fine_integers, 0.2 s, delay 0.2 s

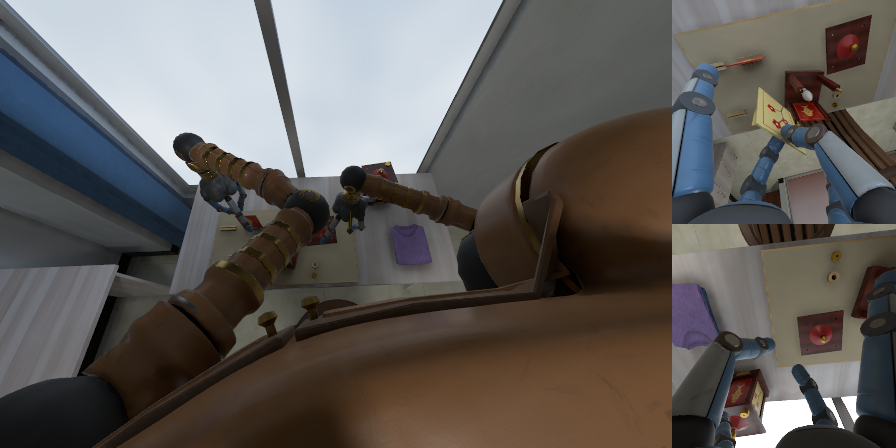R 469 -220 1010, 0 0 -100, 93 37 0, 42, tips 0 -31 179, 142 0 161, 0 31 179, -146 0 158. L 634 183 1087, -19 -6 -98, 28 -96 0, 0, tips 0 7 178, 121 0 175, 0 -10 178, -121 0 175. Camera 96 -25 1846, 41 -15 -90, -35 -94 0
46912,-21985,100962,-17601,-25988,-20,4192,0,-3071,17859,14194,11,16117,-19,3082,17859,-14582,8,15773,63404,18272,108675,30631,4343,-3088,0,0,680,17833,12096,-1,17544,-4,-971,17847,-12091,2,17548

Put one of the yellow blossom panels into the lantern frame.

46910,-21981,100968,-17604,-25994,-28,4163,0,-3040,17846,14548,11,15761,-20,3018,17849,-14586,8,15769,58300,13361,108585,31099,-8,-3307,0,0,-862,16865,12086,-1,17551,-4,1162,16399,-12082,2,17554
